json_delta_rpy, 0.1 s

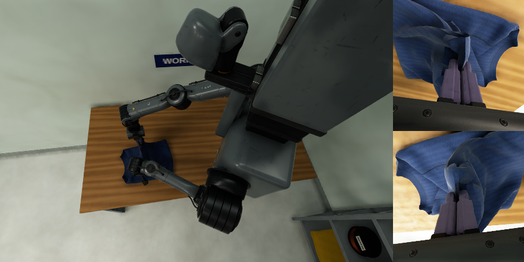R 541 -3 181, -13 18 -98, -81 -59 0, 6. L 442 134 182, 13 -17 -98, 81 59 0, 5. Base. Camera 125 317 1271, 10 -44 -89, -93 -36 8

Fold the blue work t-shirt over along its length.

{"right": {"position": {"x": 0.8, "y": 0.7, "z": -0.2}, "grip": 0.03}, "left": {"position": {"x": 0.8, "y": 0.7, "z": -0.8}, "grip": 0.03}}
